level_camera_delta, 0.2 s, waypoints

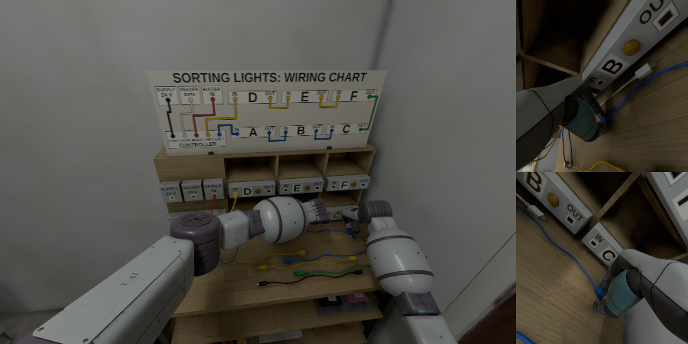R 439 671 647, 24 97 3, -12 0 99, 16, tips 21 32 154, 23 84 155, 8 54 93. L 86 673 615, -42 88 -20, 44 1 -90, 0, tips 21 -45 153, 24 -75 155, 9 -54 89. Base. Head 0 29. Camera 695, 0 48 88, 100 0 0

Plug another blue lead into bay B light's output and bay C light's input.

R500500501500500500501t500500500i499500500m500500500 L501502499499500499500t502479493i504525490m500500496 B500500500
